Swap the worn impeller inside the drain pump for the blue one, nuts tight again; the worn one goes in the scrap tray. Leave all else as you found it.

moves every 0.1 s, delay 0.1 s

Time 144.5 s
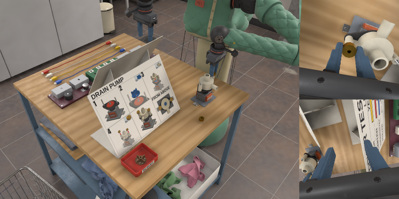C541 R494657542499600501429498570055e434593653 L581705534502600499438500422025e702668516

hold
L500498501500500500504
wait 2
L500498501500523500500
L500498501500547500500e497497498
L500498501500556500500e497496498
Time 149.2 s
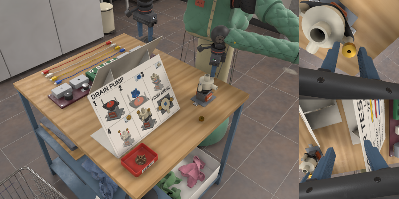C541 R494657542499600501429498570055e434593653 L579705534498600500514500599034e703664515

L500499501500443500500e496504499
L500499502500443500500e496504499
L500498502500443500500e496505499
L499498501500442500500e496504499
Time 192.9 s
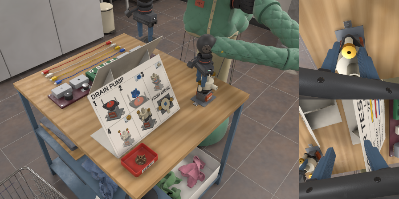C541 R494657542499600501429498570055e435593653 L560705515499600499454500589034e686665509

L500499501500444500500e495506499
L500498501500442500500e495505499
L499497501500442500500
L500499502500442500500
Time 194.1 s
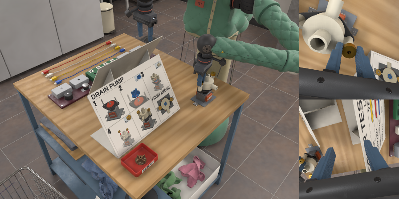C541 R494657542499600501429498570055e435593653 L562705515501600500446500416025e686669509

hold
L500499501499500500493
hold
L500499501500500500504
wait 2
L499499501500523500500
L499499501499545500500
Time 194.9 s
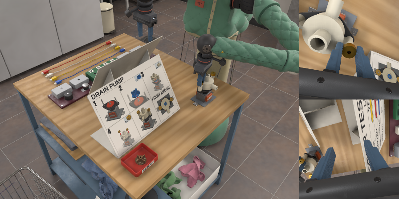C541 R494657542499600501429498570055e435593653 L562705515501600500443500418025e686669509

L499499501499554500500e495497499
L499499501500556500500e496497499
L500499501500555500500e496497499
L500499501500556500500e496499498
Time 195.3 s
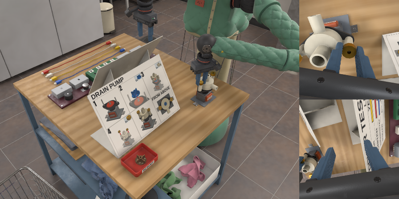C541 R494657542499600501429498570055e434592653 L562705514500600499402500481025e686667509

L500499501500557500500e496499498
L500499501500555500500e496499499
L500499501500555500500e496499499
L500499501500555500500e496499499
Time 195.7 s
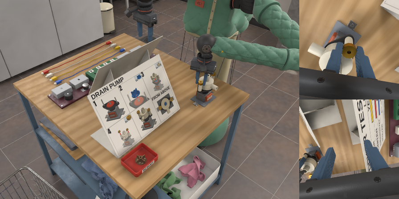C541 R494657542499600501429498570055e434592653 L561705514499600499420500559024e686665509

L500499501500555500500e497501499
L500499501500556500500e497500499
L500499501500555500500e497499498
L500499501500556500500e497499498
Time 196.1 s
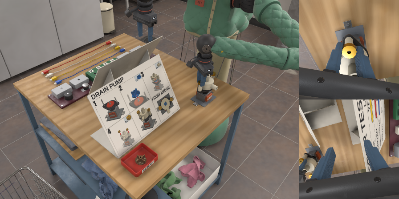C541 R494657542499600501429498570055e434592653 L560705515499600500477500597024e686665509

L500499501500555500500e497499499
L501499501500555500490e497499499
L500499501500556500500e497499499
L500499501500555500500e496501499
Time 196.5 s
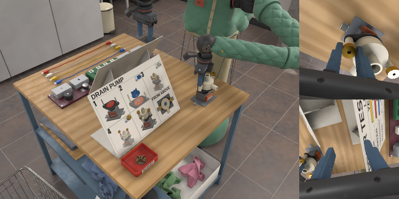C541 R494657542499600501429498570055e435593653 L560706516499600501563500577024e686663509

L500499501500556500500e496500499
L500499501500555500500e496500498
L500499501500552500500e496499498
L499499501500549500500
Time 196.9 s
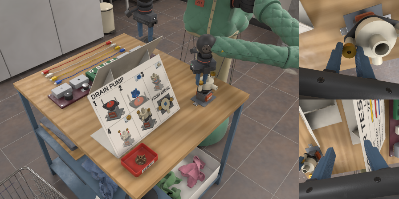C541 R494657542499600501429498570055e435593653 L561706516500600502598500518024e687662509

L499499501500542500500
L499499501500535500500
L500499501500528500500
L500499502500521500500
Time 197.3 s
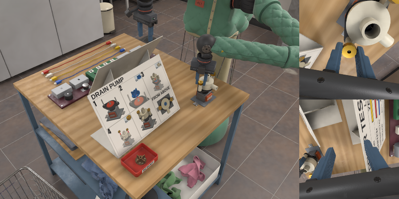C541 R494657542499600501429498570055e435593653 L562706516501600502589500455025e686662509

L500499502500512500500
hold
hold
hold
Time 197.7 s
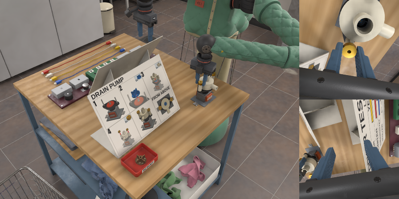C541 R494657542499600501429498570055e435593653 L562706516501600502582500442024e686662508

L500498502500501500514
L500498502500498500510
L500498502500481500500
L500498502499463500500e496501499
L500498502499453500500e496501499
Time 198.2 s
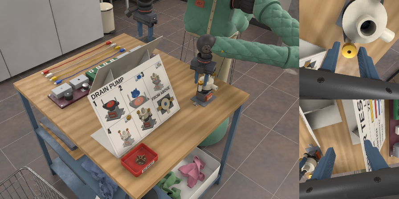C541 R494657542499600501429498570055e435593653 L561706516501600502594500465034e687662509

L500498502500451500500e496503499
L500499502500451500500e496506499
L500499501500450500500e495505499
L499499501500451500500e495505499
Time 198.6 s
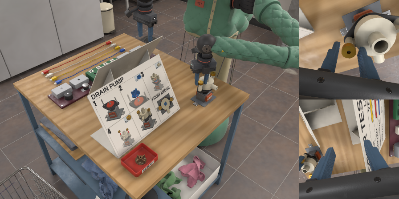C541 R494657542499600501429498570055e435593653 L561706516499600501596500527034e687662509

L500499502500451500500e495505500
L500498502500451500500e495505500
L500498501500451500500e495504499
L499499501500451500500e494506499
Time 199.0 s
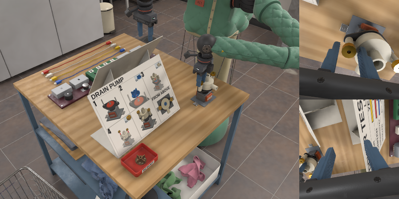C541 R494657542499600501429498570055e434593653 L560706516498600501547500588034e687663509

L499498502500451500500e494505499
L500498502500451500500
L500499502500454500485
L500498501500470500500
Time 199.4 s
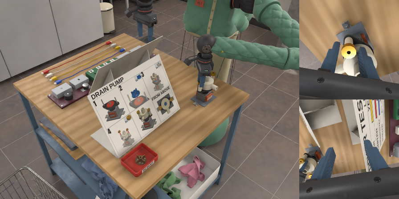C541 R494657542499600501429498570055e434593653 L560706515498600500486500599034e687664509

L500499501500488500500
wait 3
L499499502500500500493
L499499502500500500504
hold
hold
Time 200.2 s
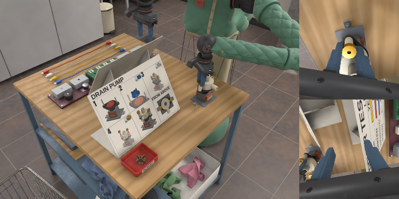C541 R494657542499600501429498570055e434593653 L560706515498600500468500595024e686665509

L500499501500523500490
L500499501500546500500e496497498
L500498502500496500490e496502499
L500498502500474500490
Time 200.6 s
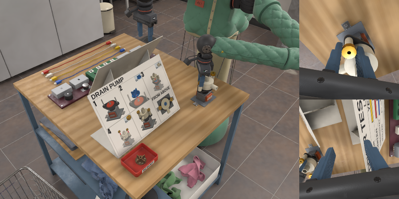C541 R494657542499600501429498570055e435593653 L560706515498600500492500600026e686665509

L500498502500480500490
hold
hold
L500498501500517500500
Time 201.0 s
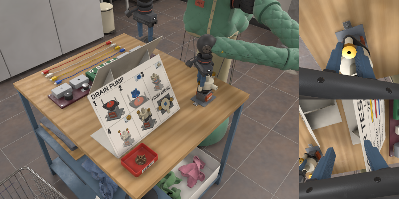C541 R494657542499600501429498570055e434593653 L560706515498600500475500597024e686665509

L500498501500534500500
L499498501500538500500
L499498501499530500500
L500498501499523500500
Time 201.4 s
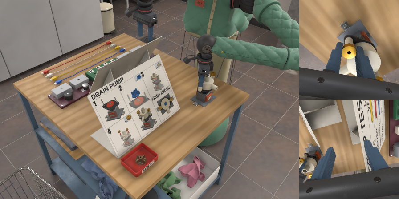C541 R494657542499600501429498570055e435593653 L560706515498600501520500598025e686665509

L500498501500518500500
L500498501500511500500
hold
hold
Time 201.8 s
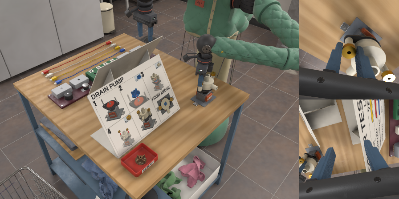C541 R494657542499600501429498570055e435593653 L560706516498600501536500593025e686665509

L500498501500501500515
hold
hold
hold
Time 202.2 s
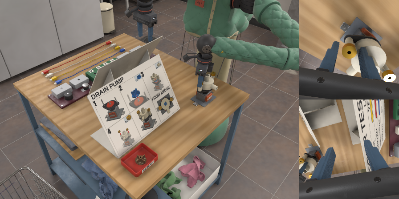C541 R494657542499600501429498570055e435593653 L560706515498600501536500593040e686665509

L500497502
L500490502
L500482502e494492497
L500472502
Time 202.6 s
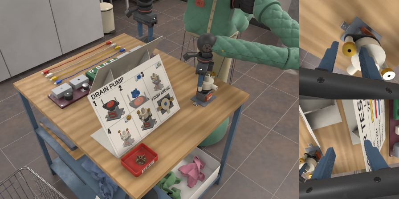C541 R494657542499600501429498570055e435593653 L560702516498600501537500593040e686663509

L500463502499500500540
L500455502
L500449501
L499453501
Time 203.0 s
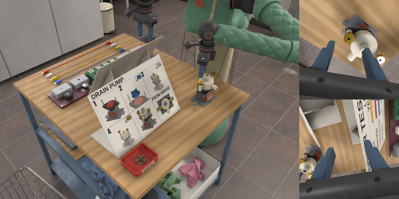C541 R494657542499600501429498570055e435593653 L560687516498600500537500593063e685658508

L498462501e490479496
L499472502e494474498
L500480502e496480498
L500490502
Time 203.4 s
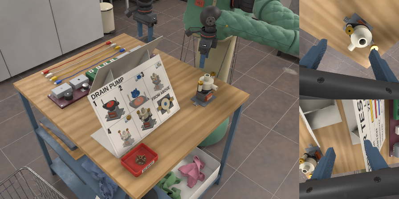C541 R494657542499600501429498570055e434593653 L560673515498600500537500593080e683649507

hold
hold
L500499502
hold
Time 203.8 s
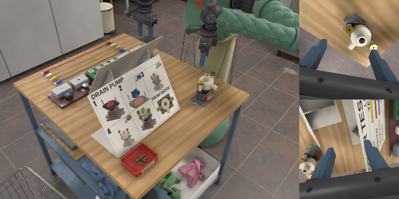C541 R494657542499600501429498570055e435593653 L560672515498600500537500593080e683646507

hold
hold
L500498503
hold
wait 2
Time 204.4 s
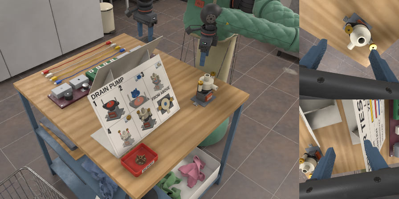C541 R494657542499600501429498570055e435593653 L560672516498600500537500593080e683646507

hold
hold
hold
hold
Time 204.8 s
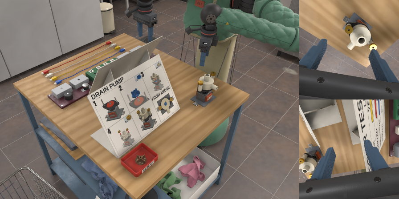C541 R494657542499600501429498570055e435593653 L560672516498600500537500593080e683646507

hold
hold
hold
hold
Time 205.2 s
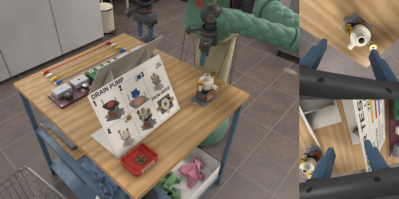C541 R494657542499600501429498570055e435593653 L560672516498600500537500593080e683646507

done
